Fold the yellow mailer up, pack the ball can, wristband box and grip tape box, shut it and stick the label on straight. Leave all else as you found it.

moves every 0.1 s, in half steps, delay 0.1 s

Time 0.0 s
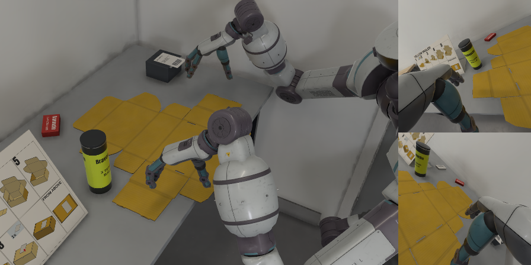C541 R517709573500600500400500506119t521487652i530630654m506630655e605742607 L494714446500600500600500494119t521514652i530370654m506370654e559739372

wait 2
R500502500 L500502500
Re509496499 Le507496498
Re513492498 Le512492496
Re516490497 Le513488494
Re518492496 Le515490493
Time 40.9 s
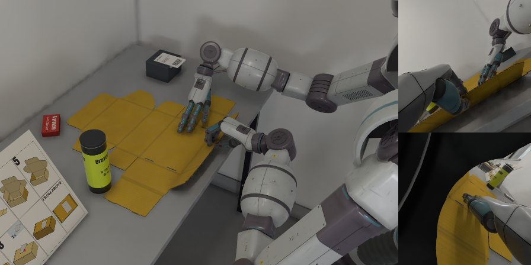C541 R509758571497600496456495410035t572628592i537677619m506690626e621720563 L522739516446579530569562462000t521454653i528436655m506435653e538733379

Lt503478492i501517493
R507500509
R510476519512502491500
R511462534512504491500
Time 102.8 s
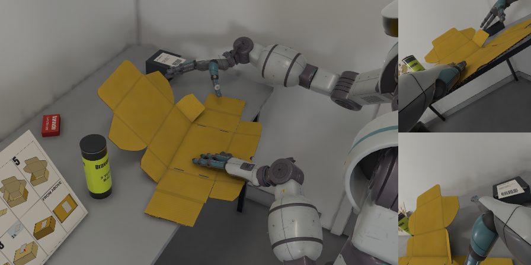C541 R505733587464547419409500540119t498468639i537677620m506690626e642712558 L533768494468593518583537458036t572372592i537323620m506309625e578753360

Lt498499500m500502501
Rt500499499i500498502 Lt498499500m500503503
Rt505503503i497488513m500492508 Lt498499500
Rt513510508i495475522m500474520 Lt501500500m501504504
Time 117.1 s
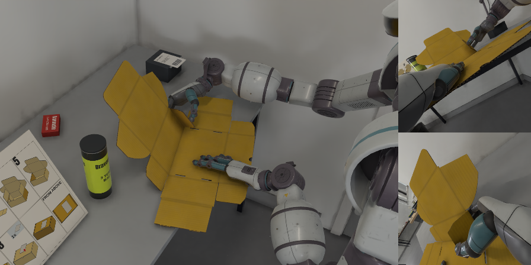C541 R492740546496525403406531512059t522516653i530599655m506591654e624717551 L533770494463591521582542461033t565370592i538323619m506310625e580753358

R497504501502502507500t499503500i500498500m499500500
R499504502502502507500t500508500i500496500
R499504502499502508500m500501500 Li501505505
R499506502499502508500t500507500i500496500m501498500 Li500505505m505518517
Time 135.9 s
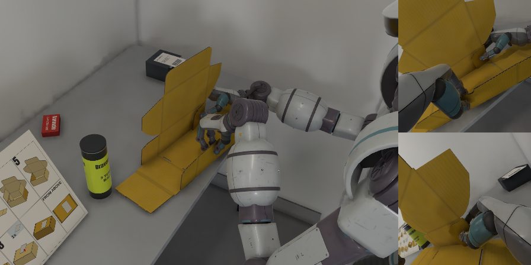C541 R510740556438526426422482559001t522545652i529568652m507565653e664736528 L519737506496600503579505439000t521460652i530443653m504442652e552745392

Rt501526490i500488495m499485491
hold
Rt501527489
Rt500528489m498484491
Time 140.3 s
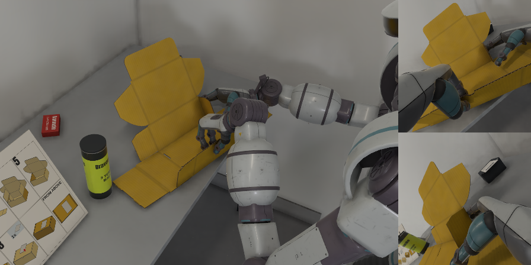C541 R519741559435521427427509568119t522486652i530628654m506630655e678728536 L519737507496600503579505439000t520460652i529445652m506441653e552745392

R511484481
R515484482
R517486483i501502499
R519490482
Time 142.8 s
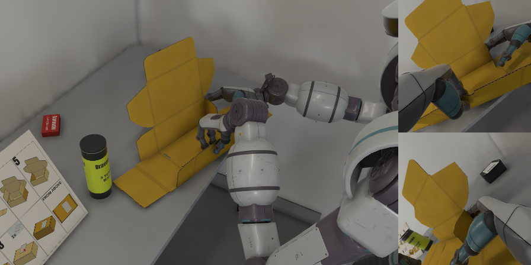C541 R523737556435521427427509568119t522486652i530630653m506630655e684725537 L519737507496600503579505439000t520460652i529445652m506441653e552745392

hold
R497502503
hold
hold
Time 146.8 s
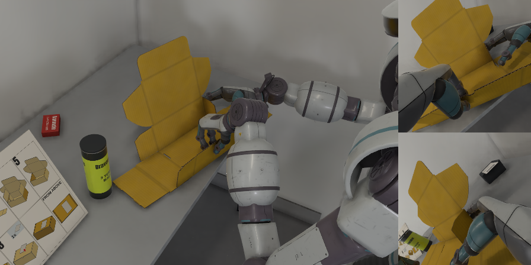C541 R523738558435521427427509568119t522486652i530630653m506630655e684725537 L519737507496600503579505439000t521460652i529445652m506441653e552745392

R532506541
R533502538
R538496535
R541492534
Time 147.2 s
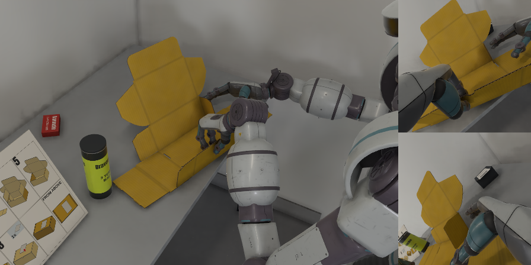C541 R531738567435521427427509568119t522486652i530630653m506630655e687724536 L519737507496600503579505439000t521460652i529445652m506441653e552745392

R538490531 Lt506466486m501508496
R523492519
R507500509
hold
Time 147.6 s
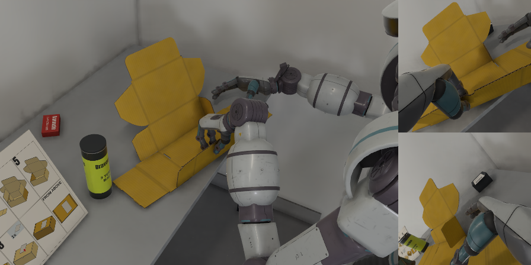C541 R539736573434521427427509568119t522486652i530630653m506630655e691722536 L519737507496600503579505439000t521460652i529445652m505441653e552745392

hold
R498500499
hold
R509498505507498498500 L494512504498502499500
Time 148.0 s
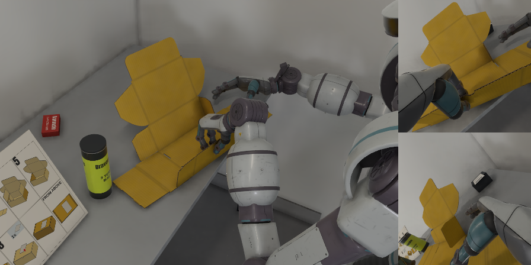C541 R539736573435521427427509568119t522486652i530630653m506630655e691722536 L519737507496600503579505439000t521460652i529445652m505441653e552745392

R529492513521492495500 L488512510495508496500e473488499
R545484516530486494500 L484514514493510491500e456480503
R550480514532484493500 L483512513491508490500e455478507
R552482504532484493500 L485514512491506488500e462480512
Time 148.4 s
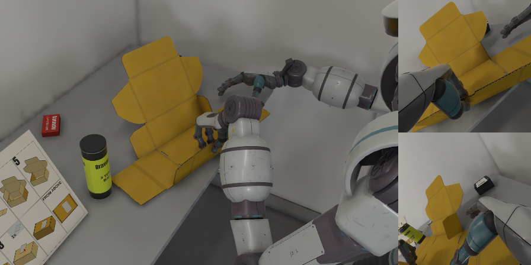C541 R546734575440535428423501564119t522486652i530630653m506630655e695718538 L517737509500600500576500435000t521461652i529444652m505442653e547742393

R553480496534484493500 L485516512490502488500e465480515
R553486489534484493500 L485518512488500487500e466478517
R550488484532484493500 L485520512488500487500e469478516
R547490481532484493500 L485522512488500487500e471480515
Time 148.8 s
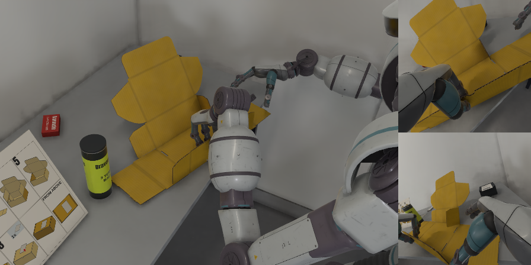C541 R558731574450555433416489554119t522486652i530630653m506630655e704709541 L515737511509599492574488434000t521461652i529445652m505443652e538737398

R547488477532484493500 L486522510490500488500t505465486i499520489m502509495e474480514
R546488472532486493500 L486524510490500488500e474480512
R546492468532484493500 L487526508488500487500e474480512
R543494464532484493500 L487528508488500487500e474480512
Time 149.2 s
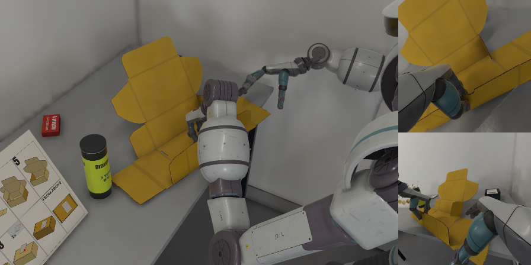C541 R569729568460573445411482541119t522486652i530630653m506630655e715700540 L513738513518597484573476435000t521461652i529444652m507443652e532732402

R540496461532484493500 L487528508490500488500e478482509
R537500456531484492500 L487530506490500488500e480482508
R534502453530484494500 L490532505490500488500e480482508
R529504449532484493500 L490532503490500488500e483484506
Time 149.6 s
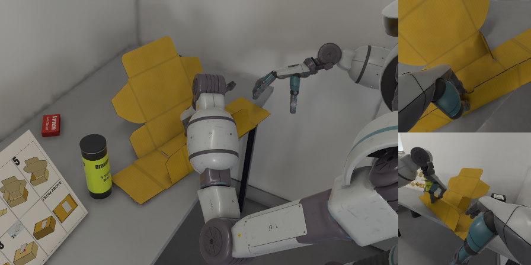C541 R578729560470587460406479526119t522486652i530630653m506630655e724694536 L510740515527593476570464438000t521460652i529444653m508443652e526726407

R524508447532484493500 L493534502487500489500e483484506
R516512444532484493500 L494534500487500489500e485484507
R508516443532486493500 L494536500490498488500e485486505
R495518445532486493500 L491530501491498488500e485484505
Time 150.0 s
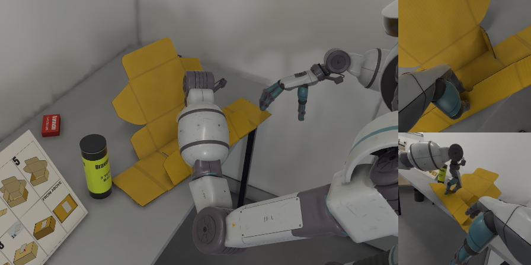C541 R583732549478595480403479510119t522486652i530630653m506630655e730690532 L509743516535588468565452441000t521460652i529443653m508442653e521721411

R480522450532484493500 L493528502491500490500e487482508
R476518468525488494500 L493528502492500493500
R485510488511494498500
hold
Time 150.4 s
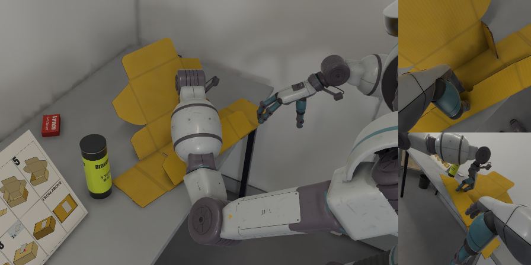C541 R580736541483599499401483497119t522486652i530630653m506630655e728689535 L508744517542583462562444445000t521461652i529444653m508443653e518716414

hold
R497500501
hold
hold
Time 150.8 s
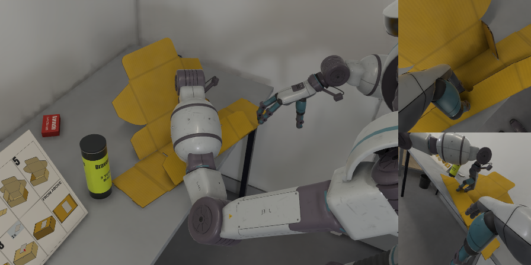C541 R581735541483599499402483496119t522486652i530630653m506630655e728689535 L508744517542583462562444445000t521461652i529444653m508443653e518716415

R496500501
hold
hold
hold
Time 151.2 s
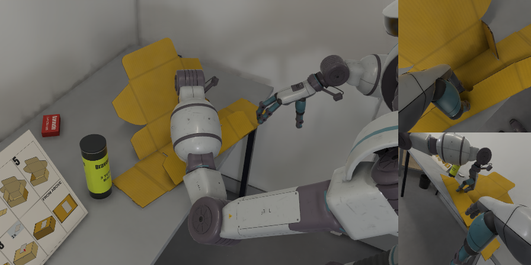C541 R580735541483599499402483496119t522486652i530630653m506630655e728689536 L508744517542583462562444445000t521461652i529444653m508443653e518716415

hold
hold
hold
hold
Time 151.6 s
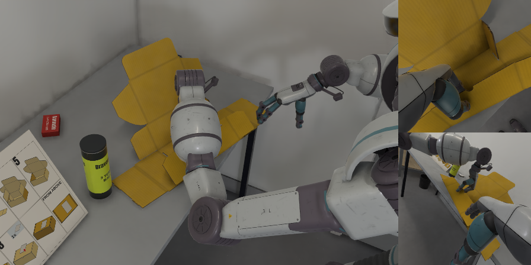C541 R580735541483599499402483496119t522486652i530630653m506630655e728689536 L508744517542583462562444445000t521460652i529444653m508443653e518716415

hold
hold
hold
hold
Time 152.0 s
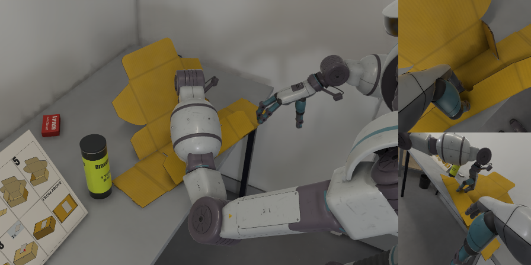C541 R580735541483599499402483496119t522486652i530630653m506630655e728689536 L508744517542583462562444445000t521460652i529444653m508443653e518716415

hold
hold
hold
hold
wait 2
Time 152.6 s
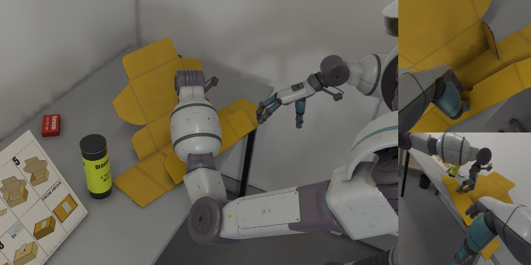C541 R580735541483599499402483496119t522486652i530630653m506630655e728689535 L508745517542583462562444445000t521460652i529444653m508442653e518716415

hold
hold
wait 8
L502510494507500509500e483500470
L506502494515502516500e469494450
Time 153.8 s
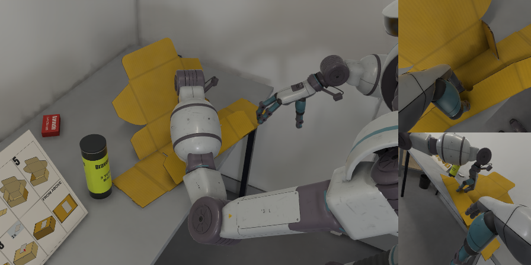C541 R580735541483599499402483496119t522486652i530630653m506630655e728689535 L508745517542583462562444445000t521460652i529444653m508442653e518716415

L510496491518502519500e466492441
L513492488520502520500e466490441
L513492488520502520500e468490442
L514494486518500519500
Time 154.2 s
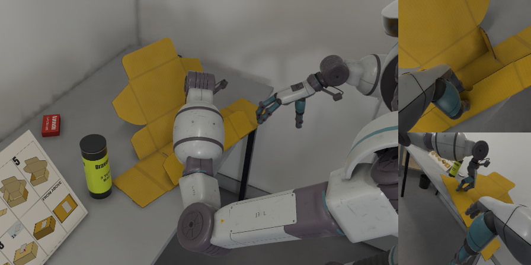C541 R580735541483599499402483496119t522486652i530630653m506630655e728689536 L509742516531591471567458439000t521460652i529443653m508442653e511714405

L516494485518500519500
L517494483518500519500
L518498481518500519500e501512451
L517500483518500519500
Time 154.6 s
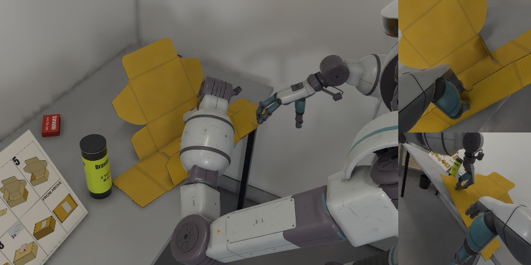C541 R580735541483599499402483496119t522486652i530630653m506630655e728690536 L512739514517597484571477434000t521459652i529443653m508442653e509715396

L519502483518500519500
L519504482517500519500
L520506480517500519500
L519508482517500519500
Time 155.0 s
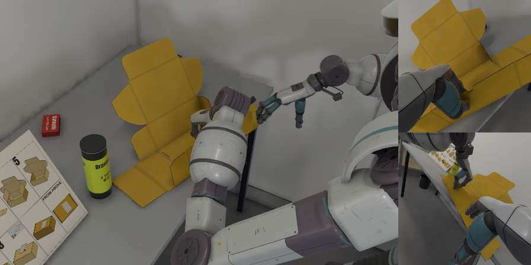C541 R580735541483599499402483496119t522486652i530630653m506630655e728689536 L515738511503600497573496432000t521459652i529443653m508442653e509717387

L513510488
L506512496503500503500
hold
L500512500
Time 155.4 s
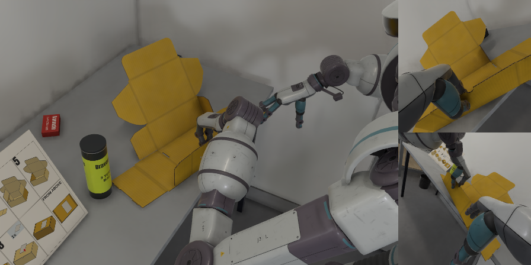C541 R580735541483599499402483496119t522486652i530630653m506630655e728689536 L517737509494600505573508432000t521459652i529443653m508442653e511719381

R497502503
R483502505500502500500
R469502508
R465502515500502500500
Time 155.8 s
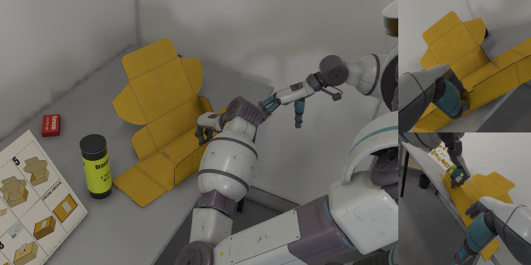C541 R579735541483599499402483497119t522486652i530630653m506630655e727690537 L517737509494600505573508432000t521459652i529443653m508442653e511719381

R468502523
R470502523
R468502523501500498500m500501499
R465500519499502496500
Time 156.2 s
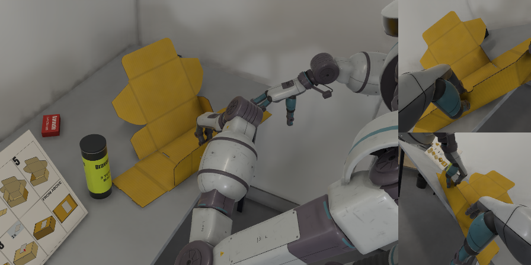C541 R572736545483599499402483498119t522486652i530630653m506629655e720690543 L517737509494600505573507432000t521459652i529443653m508442653e511719381

R461496514500502494500m499502499
R459494508501500492500
R458492504500500489500
R459494496500500489500
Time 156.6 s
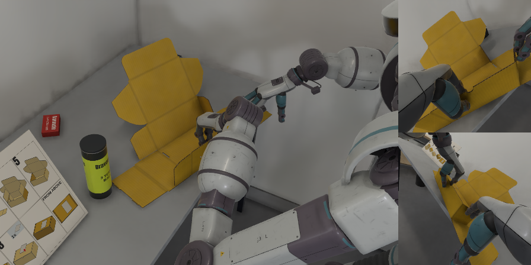C541 R564735548487599499401487498119t522486652i530629653m505630654e710689552 L517737509494600505573507432000t521459652i529443653m508442653e511719381

R459494489502500490500
R461494484501500492500i500504499m500499501
R463492478499500491500i501505498
R469494474499500491500i501505498
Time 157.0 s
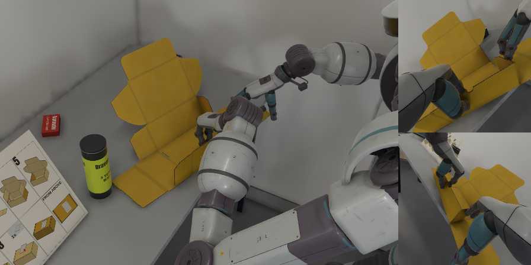C541 R556734546495600500400495498119t522486652i529627654m505631654e698690560 L517737509494600505573507432000t521459652i529443653m508442653e511719381

R476498468500498494500
R483500464
R490500464i501500500
R494500476500500500500i501497501
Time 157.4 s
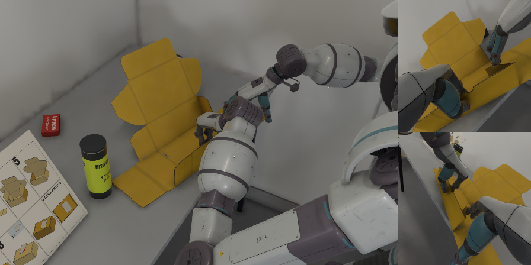C541 R551733540500600500400500498119t522486652i530632652m505630655e688696561 L517737509494600505573507432000t521459652i529443653m508442653e511719381

Ri501494502
Ri501492503
Ri500491503
R500504500i500492502
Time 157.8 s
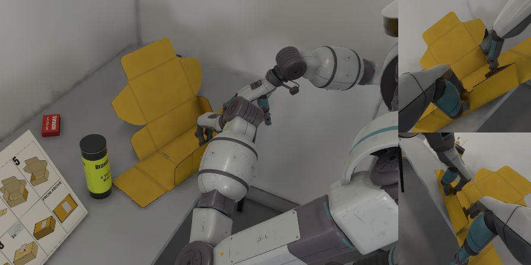C541 R550732537500600500400500498119t522486652i530628654m505630655e687697560 L517737509495600505573507432000t521459652i529443653m508442653e511719381

Ri500494501
R500502500i500496501
Ri500495501
R500500511
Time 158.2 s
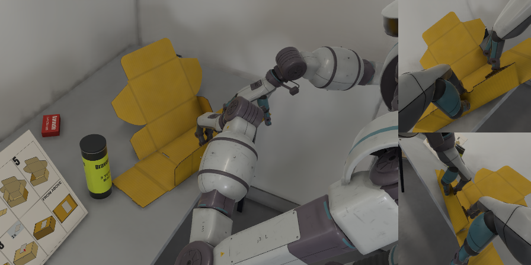C541 R551733537500600500400500498119t522486652i530621655m505630655e687698560 L517737509495600505573507432000t521459652i529443653m508442653e511719381

R501500526
R505502534i500497501
R511502534
R517500530i500499501
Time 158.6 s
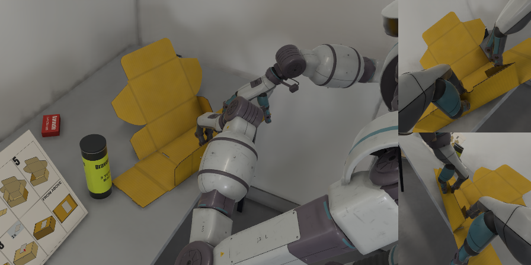C541 R551733541500600500400500498117t522486652i529617656m505630655e688695561 L517737509495600505573507432000t521459652i529443653m508442653e511719381

R518498526i500502500 Lt504467487i499523488m499510494
R520492522i500504499
R519488518i500510497
R519482513i500512497
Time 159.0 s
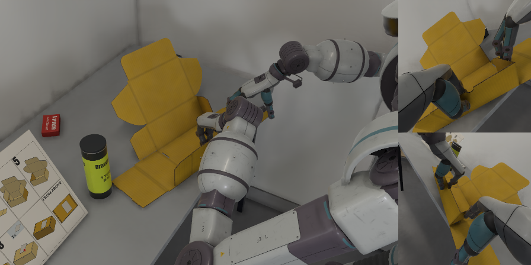C541 R555732546500600500400500498117t522486652i529617657m505630655e694689562 L517737509495600505573507432000t521460652i529443653m510442653e511719381

R499502502i501510497 L499500502
Ri501507498
L499502502
Ri500503499
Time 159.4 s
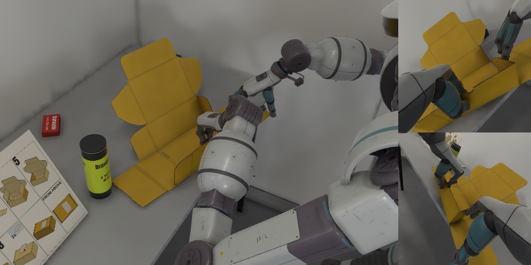C541 R556731547500600500400500498119t522486652i530629654m505630655e695687563 L517737509495600505573507432000t521460652i529444653m510442653e511719382

R500500500
hold
R499500504 L501502503
R500502506i501500500 L502502507 B499502500
R502502511i500499501 L502502511 B498505500
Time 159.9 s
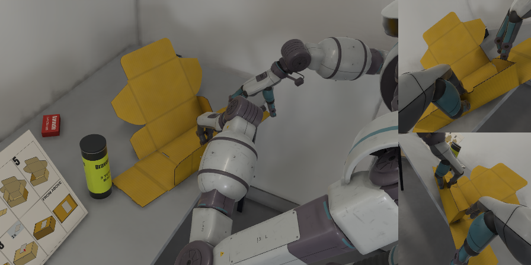C541 R556731547500600500400500498119t522486652i530632653m505630655e695687563 L517737509495600505573507432000t521460652i529444653m510442653e511719382

R503502514 L503502516 B498507500
R503500516i500498501 L503502516 B497509500
R503500520 L503502520 B496511500
R505500527 L504502525 B496512500
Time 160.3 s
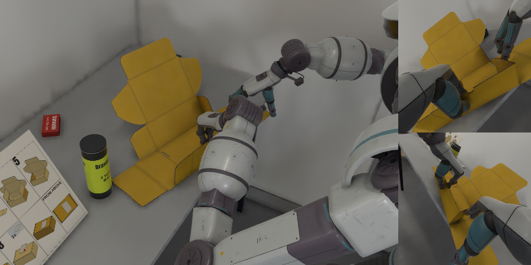C541 R556731547500600500400500498119t522486652i530629654m505630655e695686560 L517737509495600505573507432000t521460652i529444653m510442653e511719382

R505500527 L505502527 B496513500
R504502529 L504502529t505466486i499522488m497511493 B495514500
R505502532 L504502531e501496528 B495515500
R505498532 L505502532 B495515500
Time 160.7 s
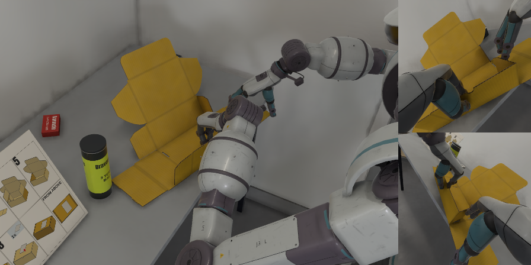C541 R556731547500600500400500498119t522486652i530629654m505630655e696683555 L517737509495600505573507432000t521460652i529444653m509442653e511720382

R505498532 L505502532 B495515500
R504502531 L505502532m500510494 B495514500
R504502529 L504502529 B495514500
R504500529 L504502529 B495513501
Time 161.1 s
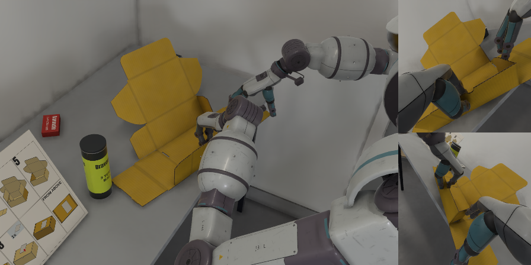C541 R556731547500600500400500498119t522486652i530629654m505630655e696680549 L517737509495600505573507432000t521460652i529444653m506442653e511719382

R506500525 L506502525m503508495 B496512501
R505500521 L504502523 B496511500
R501502520i500501500 L502502518 B497509500
R501500515 L502502513m501510494e498494510 B498507500
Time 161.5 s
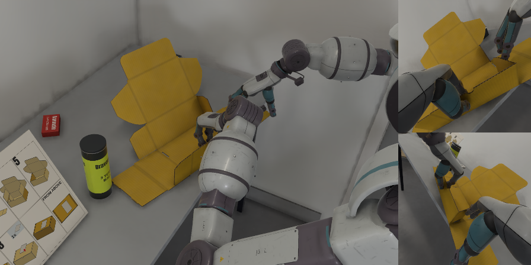C541 R556731547500600500400500498119t522486652i530629654m505630655e695678544 L517737509495600505573507432000t521460652i529443653m507442653e511719381

R502500511 L502502511 B498504500
B499502500
hold
hold
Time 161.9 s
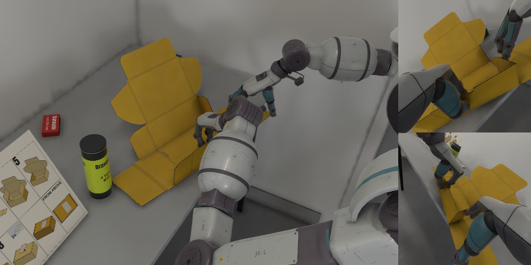C541 R556731547500600500400500498119t522486652i530628654m505630655e695677542 L517737509495600505573507433000t521460652i529444653m504442653e511718381

R499484502t500502501i500499501m500499500 L500500500t503472490i499518491m503508495
R501466504t500505502i500495501m500495500 L503500499t501489497i500507497m501503498
R501456503 L503500497t500501500i500499500m499500500
R500458500t500505501i500495500m500496500 L506502496m498500500
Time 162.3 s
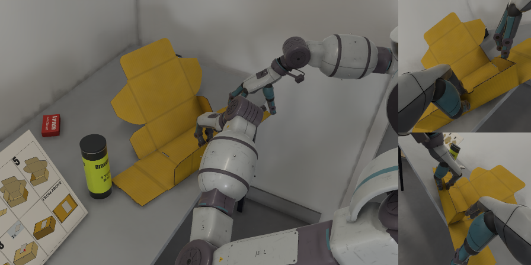C541 R556728548500600500400500498119t522488652i530626655m505629655e695675543 L517737509495600505573507433000t521460652i530443653m506442653e511718381

R494464498t499505500i500496499m500496499 L503500497m499499500
R486470497500502500500t499505500m500496500 L503500497t500500499i500499500
R475482493t500505500i500496500m500495500 Lt500501500i500498500m500497500
R465490490500504500500t500505500i500494500m500495500 L503494497t500505500i500490500m499490500
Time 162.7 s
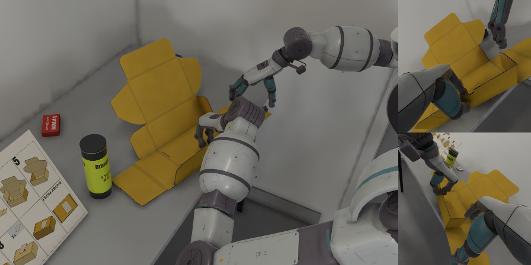C541 R555720547500600500400500498106t521495653i530619654m505623654e694672545 L518737508494600505573507433002t521463652i529441653m504441653e511718381

R462494488t500505500i500494500m500495500 L504462495t501509501i500482501m499483501
R461496486500504500500t500504500i500495500m500495500 L505430493t501510501i500480501m500484501
R462498486t500504500i500494500m500495500 L499420491503498497500t500510501i500482501m501483501e481476512
R462500488500502500500t500504500i500494500m500495500 L488428485506496494500t500510501i500486501m502486501
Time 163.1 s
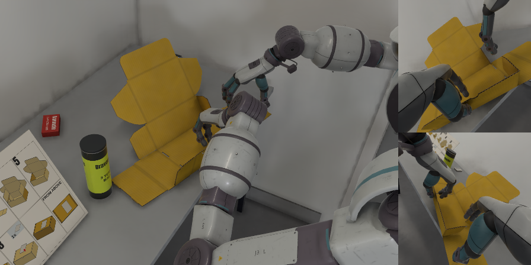C541 R547718545500600500400500501093t521501653i530613654m506617654e686676547 L519729507494600505573508433025t521471653i529425654m503425654e510717382

R460500488500504500500t500504500i500494500m500495500 L464448476515492488500t500508500i500489500m502488500
R459502485t500504500i500494500m500495500 L443472469523488483500t500504500i500494500m502493500
R459504483500504500500t500504500i500494500m500495500 L430490464526486480500t500501500m501497500
R461506486502504501500t500504500i500494500m500495500 L428496465526488480500t500498500e503522420
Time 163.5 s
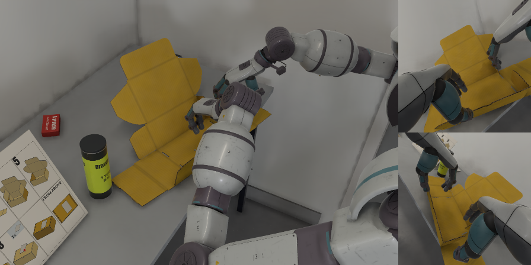C541 R539718542500600499400500503082t522505653i530606654m506610654e676684547 L512718503502599516578508438050t521480653i529410654m505410654e508716376

R462508488502504501500t500504500i500495500m500495500 L428502470526488482500t500497500
R462510488t500504500i500495500m500495500 L429506474528486482500t500497500
R462514488500502500500t500504500i500495500m500495500 L428510476528486481500t500497500
R464516489500504500500t500504500i500495500m500495500 L427514478528486481500t500497500
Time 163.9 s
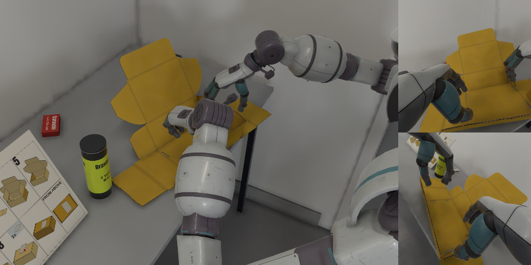C541 R530720539500600500400500506071t522510653i529599654m506604654e667692546 L498717498513593535584508447048t521478653i529410654m506409654e510721361

R465518490t500504500i500495500m500495500 L428520482528486482500e522522451
R469522491502504501500t500505500i500496500m500495500 L428526487528486482500
R472526494502504501500t500505500i500495500m500495500 L428528493528486482500t500499500
R477532494500504500500t500505500i500496500m500495500 L429534496526486482500
